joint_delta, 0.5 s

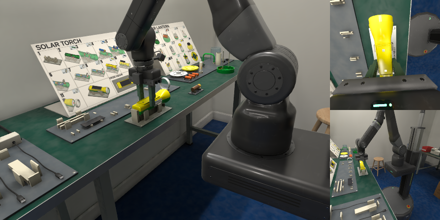R joints -3 36 106 0 39 -84, 460 -40 59, 0 0 -100, -100 6 0, 40. Torso joints 436. Base. Camera -31 561 370, 52 -75 -41, -84 -55 -5

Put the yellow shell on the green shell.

R500501500500500500515 B500500500
